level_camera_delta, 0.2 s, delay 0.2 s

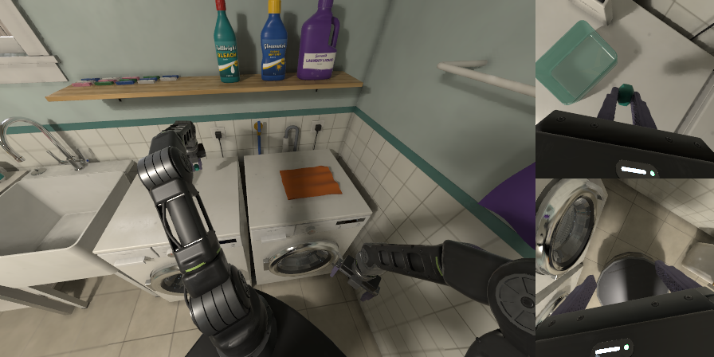R 305 759 213, 0 100 0, 74 0 -67, 110. L -363 588 699, -16 95 26, 88 2 47, 25. Camera 1564, 0 69 72, 100 0 0

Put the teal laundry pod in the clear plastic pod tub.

R500500500 L401501502508491503496
